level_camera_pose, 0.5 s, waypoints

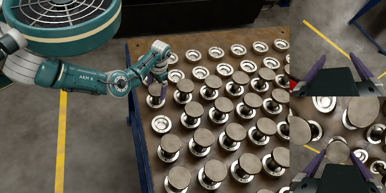R 67 793 618, 0 100 0, 56 0 -83, 80. L -451 788 994, 0 100 0, 81 0 -58, 80. Camera 895, 2 80 59, 100 -3 0
R517698404500600500556500417080 L387697499500600500581500442080

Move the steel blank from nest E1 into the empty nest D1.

R512686395
